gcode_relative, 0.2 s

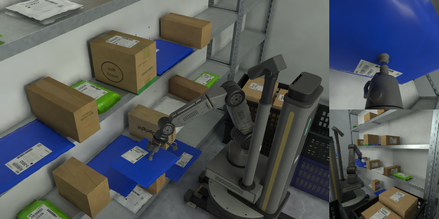R 340 465 634, 18 43 -89, -83 55 9, 0. Base. Camera -436 1283 1781, 51 -62 -60, -77 -64 0

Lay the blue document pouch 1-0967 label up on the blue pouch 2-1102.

G91 G1 X46.5 Y6.3 Z-9.1 A-4.0 B0.8 C-0.9 S0.0
